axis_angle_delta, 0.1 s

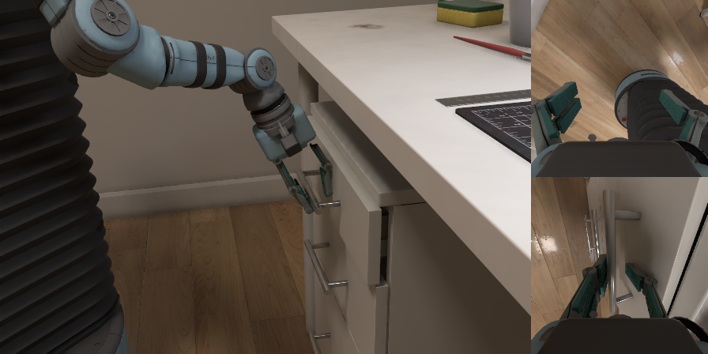R 369 -496 514, 30 -29 -91, 64 -64 42, 37. L 357 212 622, 0 0 -100, 0 -100 0, 120. Camera -363 -969 925, 72 57 -40, 60 -80 -5

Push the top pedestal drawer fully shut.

right position: 0.1 -0.1 0.0; rotation: -0.88 -0.45 0.15 0.1; gripper: 3.6
left position: 0.0 0.0 0.0
